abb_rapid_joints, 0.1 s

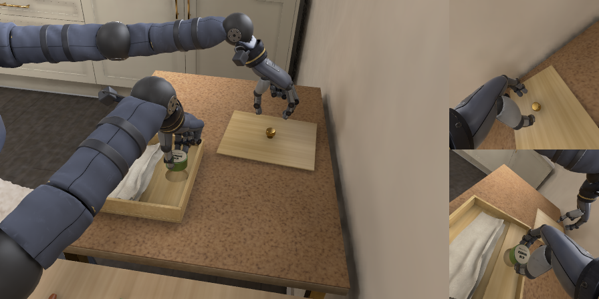R joints 89 42 -77 101 95 -65 -5, 534 -82 75, 0 0 -100, 44 90 0, 40, tips 14 17 124, 24 73 125, 6 73 126, -10 43 56, -22 42 51. L joints 91 0 -59 26 58 -67 7, 783 62 87, 0 0 -100, -96 28 0, 52, tips 15 -14 125, 24 -81 125, 6 -81 125, -10 -41 66, -21 -39 60. Torso joints 503. Base. Camera 529 -694 557, 14 78 -61, 99 -14 5
T_ROB_R: MoveAbsJ [89.2,42.1,-77.2,101.0,95.0,-65.3,-5.0], vmax, fine, tool0;
T_ROB_R: g_MoveTo 40.5;
T_ROB_R: Set_thumb [14.2,17.4,124.2];
T_ROB_R: Set_index [23.8,72.8,125.5];
T_ROB_R: Set_middle [6.0,73.0,125.7];
T_ROB_R: Set_ring [-10.0,43.0,55.7];
T_ROB_R: Set_little [-22.0,42.1,50.7];
T_ROB_L: MoveAbsJ [90.7,-0.1,-59.0,25.9,57.7,-66.9,6.9], vmax, fine, tool0;
T_ROB_L: g_MoveTo 51.7;
T_ROB_L: Set_thumb [14.9,-13.8,124.7];
T_ROB_L: Set_index [23.6,-80.5,125.3];
T_ROB_L: Set_middle [6.2,-80.5,125.2];
T_ROB_L: Set_ring [-10.0,-40.5,66.1];
T_ROB_L: Set_little [-21.4,-39.4,59.7];
Set_torso [503.3];
Set_base [0.0,0.0,0.0];

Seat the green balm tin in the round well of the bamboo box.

T_ROB_R: MoveAbsJ [89.0,42.1,-77.1,100.9,95.1,-65.3,-5.4], vmax, fine, tool0;
T_ROB_R: g_MoveTo 25.5;
T_ROB_R: Set_thumb [15.2,35.5,120.5];
T_ROB_R: Set_index [22.9,63.8,124.3];
T_ROB_R: Set_middle [5.5,63.9,123.1];
T_ROB_R: Set_ring [-10.2,43.2,55.6];
T_ROB_R: Set_little [-21.6,42.1,50.6];
T_ROB_L: Set_thumb [14.9,-13.6,124.7];
T_ROB_L: Set_index [23.6,-80.9,125.6];
T_ROB_L: Set_middle [6.3,-80.7,125.2];
T_ROB_L: Set_ring [-10.0,-40.8,66.1];
T_ROB_L: Set_little [-21.1,-39.4,60.2];
Set_base [0.2,0.0,0.0];
